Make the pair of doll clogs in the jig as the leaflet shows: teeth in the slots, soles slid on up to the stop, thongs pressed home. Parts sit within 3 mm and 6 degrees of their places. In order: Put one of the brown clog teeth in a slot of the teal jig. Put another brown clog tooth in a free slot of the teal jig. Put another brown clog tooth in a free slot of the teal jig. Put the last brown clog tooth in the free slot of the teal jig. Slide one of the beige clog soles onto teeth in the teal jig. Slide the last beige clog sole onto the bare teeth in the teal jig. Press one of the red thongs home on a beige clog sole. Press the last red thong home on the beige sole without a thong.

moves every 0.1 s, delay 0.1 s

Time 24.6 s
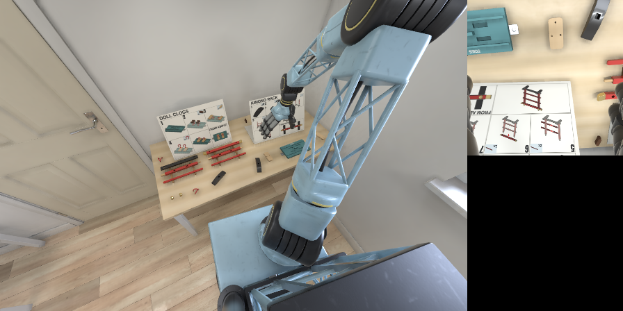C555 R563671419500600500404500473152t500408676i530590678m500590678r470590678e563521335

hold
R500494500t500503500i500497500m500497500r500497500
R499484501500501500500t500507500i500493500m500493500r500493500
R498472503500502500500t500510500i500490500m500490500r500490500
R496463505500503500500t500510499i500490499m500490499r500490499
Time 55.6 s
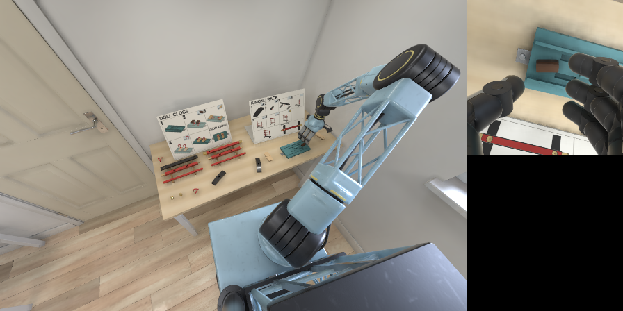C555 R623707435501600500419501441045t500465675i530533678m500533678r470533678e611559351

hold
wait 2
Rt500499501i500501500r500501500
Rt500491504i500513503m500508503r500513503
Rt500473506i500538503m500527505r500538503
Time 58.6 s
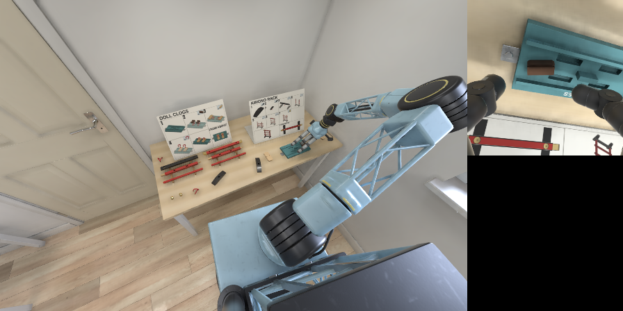C555 R622715435477597513423490437068t500445676i530625657m500536665r470625657e631572339

Rt500511491m500497497
Rt500511487
Rt500510485
Rt500503493
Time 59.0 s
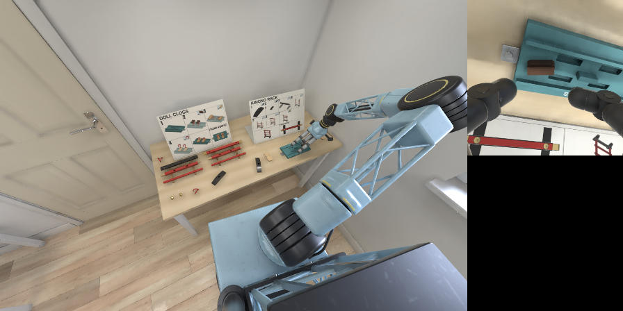C555 R622715435477597513423490437050t500460666i530625657m500533660r470625657e631572339

Rt500501496
Rt500500498
Rt500502499
Rt500500503i500499501m500496499r500499501
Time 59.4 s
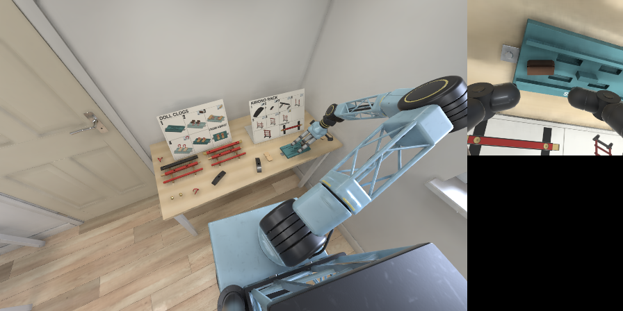C555 R622715435477597513423490437047t500463657i530625657m500533660r470625657e631572339

Rt500503502i500496503m500491497r500496504
Rt500499501i500499500m500500499r500499500
Rt500501499i500501499m500503501r500501499
Rt500501498
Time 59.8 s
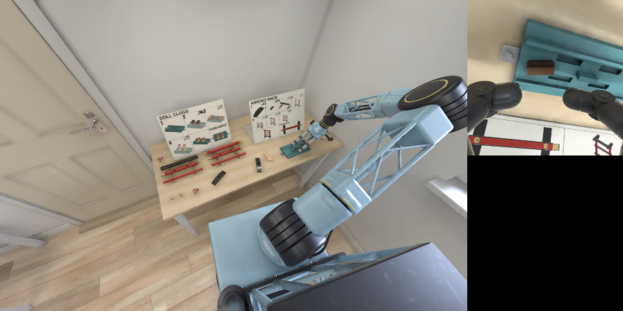C555 R622715435477597513423490437041t500464659i530622659m500529659r470622659e631572339

hold
R500501499m500501500
R501508499
R502515499
R501518499
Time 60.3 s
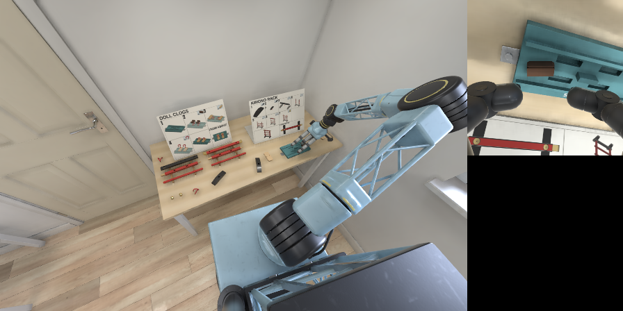C555 R622716435477597513423490437043t500466658i530625657m500532660r470625657e631573340

R500516499
R499512499
R499508500
R500504501
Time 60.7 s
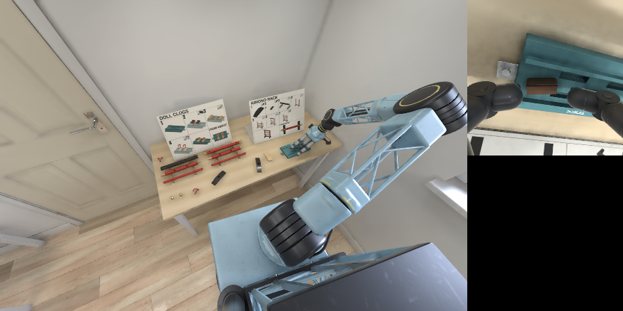C555 R622723434477597513423490437043t500466658i530625657m500532660r470625657e633577341

hold
R500500500
hold
hold
hold
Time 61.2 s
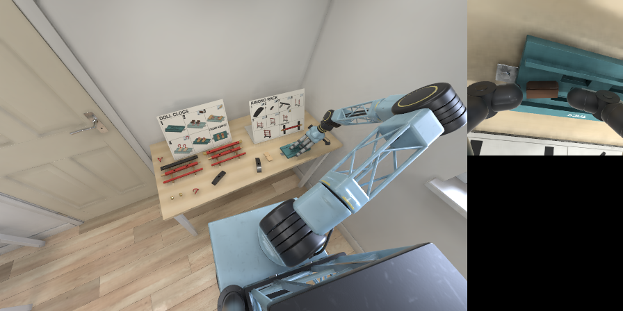C555 R622724434477597513423490437043t500466658i530625657m500532660r470625657e633578342

R500500500
R500501501
R500503501
R500503501
R500503501
hold
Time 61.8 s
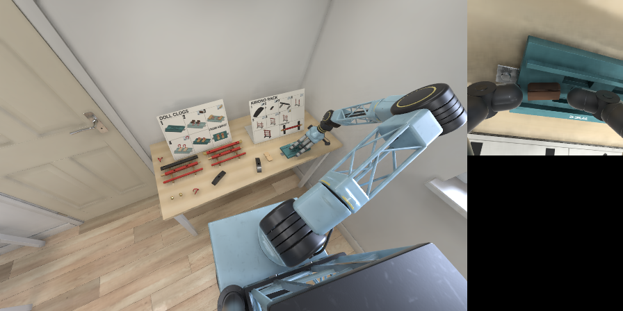C555 R622725435477597513423490437043t500466658i530625657m500532660r470625657e633578342

R499502500
R499500500t500499501
hold
hold
hold
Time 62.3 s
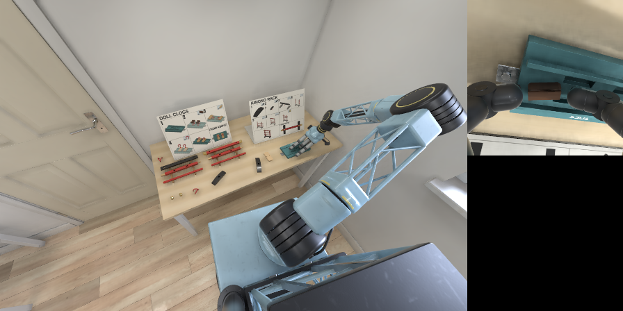C555 R622725435478597513423490437044t500466657i530625657m500532660r470625657e633579343

hold
Rt500499501
Rt500504501m500497500
Rt500508500m500493500
Rt500511500m500490500
Rt500510500m500489500
R500500499t500500499i500498502m500498499r500497502
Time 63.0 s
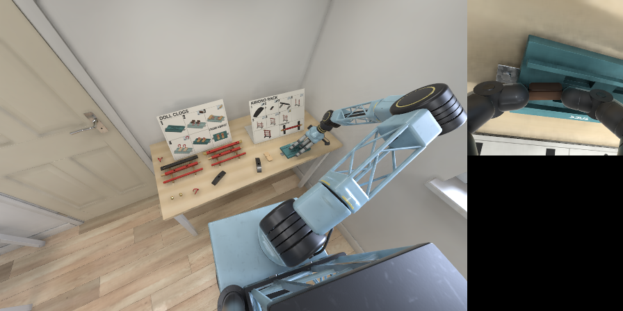C555 R622725435478597513423490437029t500473658i530625657m500525660r470625657e633579343

Rt500498499i500494505r500495505
Ri500494505m500499498r500493506
Rt500502499i500495504m500498499r500492506
Ri500494505
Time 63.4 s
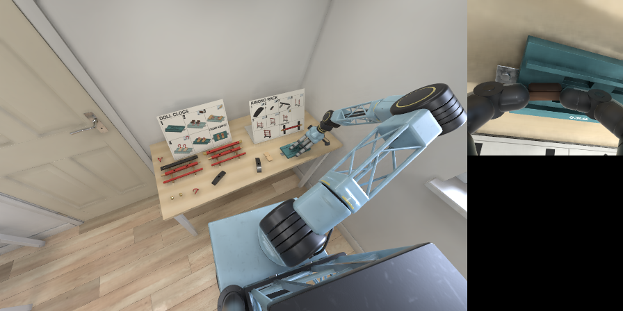C555 R622725435477597513423490437029t500472657i530619662m500524659r470617663e633579342

Rt500502500i500494504r500495503
Ri500496503m500498500r500496503
Ri500498501
Ri500497502
hold
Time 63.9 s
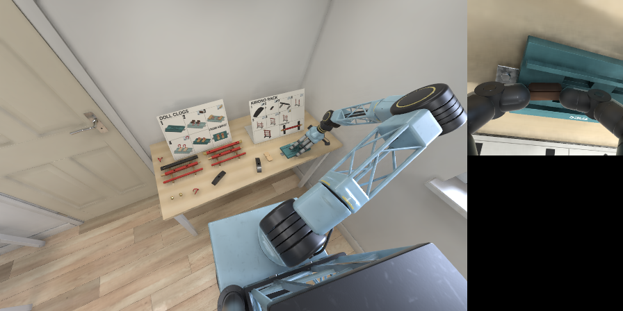C555 R622725435477597513423490437028t500473658i530613666m500524660r470611667e633579342

hold
R499499500
R499497501
R500494501
R500492500t500502500m500498500
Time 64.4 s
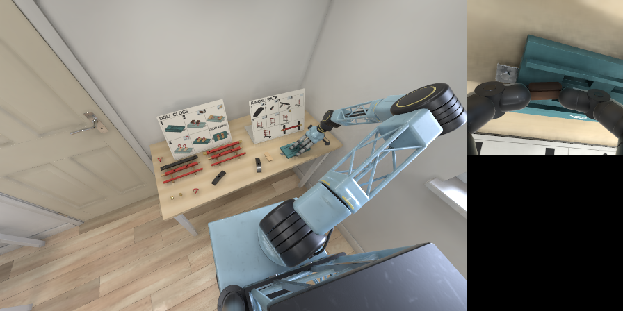C555 R622725435477597513423490437027t500473658i530611668m500524660r470611668e633578342

R500489499m500498499
R500487500m500497499
R500491500
Rt500502499
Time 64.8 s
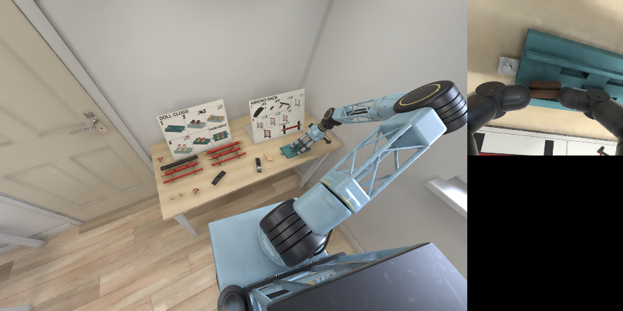C555 R622720435478597513423491437026t500474658i530611668m500523660r470611668e632575341

hold
hold
hold
R500494500
R500488500499500500500
